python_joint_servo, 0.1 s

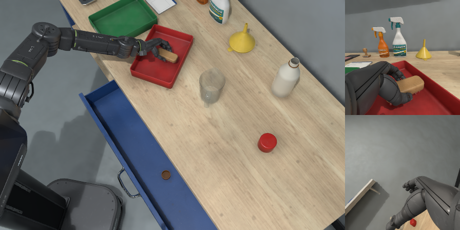R joints 28 23 -3 119 -117 50 -102, 546 -117 1345, 19 98 11, 98 -19 0, 81, tips 13 -10 103, 18 89 104, 3 89 105, -11 90 102, -24 88 86. L joints -30 63 9 74 -1 -13 127, 410 676 949, 64 -8 -76, -31 -94 -17, 31, tips 13 -16 104, 17 -60 105, 3 -59 105, -11 -56 102, -23 -69 92. Torso joints 874. Camera 639 -150 2159, -11 41 -90, 98 20 -3
right.servo_j([0.484, 0.397, -0.045, 2.085, -2.040, 0.873, -1.784])
right.gripper.move(0.081)
right.move_thumb(0.013, -0.010, 0.103)
right.move_index(0.018, 0.089, 0.104)
right.move_middle(0.003, 0.089, 0.105)
right.move_ring(-0.011, 0.090, 0.102)
right.move_little(-0.024, 0.088, 0.086)
left.servo_j([-0.522, 1.107, 0.158, 1.293, -0.023, -0.231, 2.220])
left.gripper.move(0.031)
left.move_thumb(0.013, -0.016, 0.104)
left.move_index(0.017, -0.060, 0.105)
left.move_middle(0.003, -0.059, 0.105)
left.move_ring(-0.011, -0.056, 0.102)
left.move_little(-0.023, -0.069, 0.092)
torso.move(0.874)

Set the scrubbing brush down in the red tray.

right.servo_j([0.483, 0.397, -0.044, 2.086, -2.039, 0.872, -1.785])
left.servo_j([-0.419, 1.054, 0.097, 1.205, -0.059, -0.190, 2.188])
left.gripper.move(0.016)
left.move_thumb(0.014, -0.040, 0.098)
left.move_index(0.017, -0.046, 0.101)
left.move_middle(0.003, -0.053, 0.104)
left.move_ring(-0.011, -0.052, 0.101)
